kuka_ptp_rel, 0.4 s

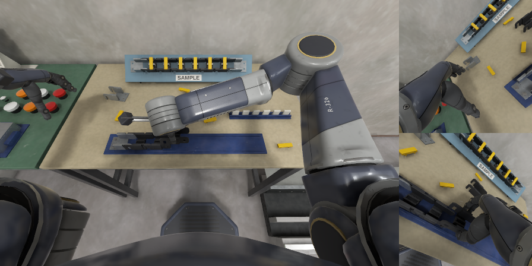R joints -3 97 -98 102 64 -88 107, 385 90 924, -9 1 -100, 100 1 -9, 51, tips 15 14 124, 24 79 125, 6 79 125, -10 43 56, -22 41 51. L joints 85 72 -53 97 79 -91 -8, 434 439 1031, 0 0 -100, -98 18 0, 96, tips 15 12 123, 21 -106 124, 4 -106 125, -13 -107 122, -28 -104 102. Torso joints 533. Base. Head 0 58. Camera 102 2 1380, 53 0 -85, 0 -100 0

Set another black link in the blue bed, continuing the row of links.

R: PTP_REL {A1 -0.74, A2 -0.44, A3 -1.15, A4 0.99, A5 -1.94, A6 -0.43, A7 2.00}
R: GRIP(35.7)
